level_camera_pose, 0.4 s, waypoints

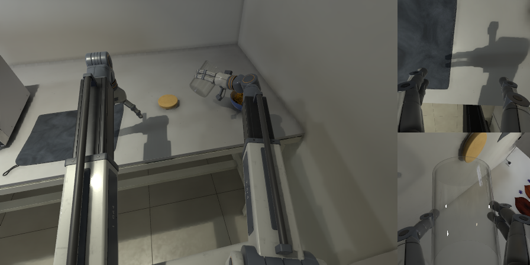R 35 513 792, -65 32 69, -69 -63 -36, 90, tips 0 -54 145, 12 55 147, -12 52 147. L -317 569 591, 0 100 0, 98 0 21, 126, tips 0 75 145, 12 -74 147, -12 -74 147. Camera 666, 0 74 67, 100 0 0
R509628448435532569431437464090t500500500i500500500m500500500 L421642398500600500598500521126t500500500i500500500m500500500

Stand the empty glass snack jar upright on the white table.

R498635457451541577413479455076t500532497i500474499m500478499
